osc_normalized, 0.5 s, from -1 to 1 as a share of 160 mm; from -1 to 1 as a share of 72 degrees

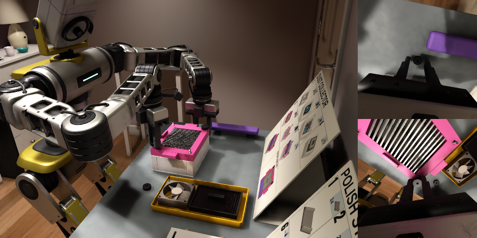R 326 -24 904, 0 0 -100, 82 -57 0, 22. L 403 209 830, 0 0 -100, 100 -2 0, 37. Base. Camera 710 -734 1351, -35 83 -43, 93 36 -6

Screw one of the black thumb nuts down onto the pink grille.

[-0.001, 0.001, -0.028, 0.000, 0.000, 0.000, 0.68, 0.000, 0.000, 0.000, 0.000, 0.000, 0.000, 0.33, 0.000, 0.000, 0.000]
